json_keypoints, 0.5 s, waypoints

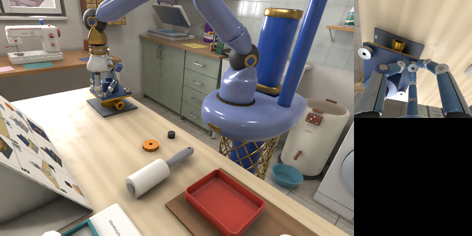R 500 -297 86, -1 0 -100, 98 -20 0, 19, tips 0 -17 146, 15 9 147, -17 8 146. Base. Camera 801 448 410, -60 -64 -48, -75 65 6
{"arm": {"points": [500.2, -297.3, 205.9, 480.3, -293.5, 86.0, 518.9, -301.3, 85.8], "thumb": [0.0, -17.1, 146.4], "index": [14.7, 9.2, 146.6], "middle": [-16.6, 8.4, 146.0]}, "base": [0.0, 0.0, 0.000]}

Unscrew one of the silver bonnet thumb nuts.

{"arm": {"points": [499.4, -297.1, 207.6, 488.0, -299.0, 87.5, 511.7, -296.0, 87.6], "thumb": [0.0, -4.1, 140.4], "index": [-1.3, -1.9, 137.6], "middle": [0.4, 1.4, 138.0]}, "base": [0.0, 0.1, 0.000]}
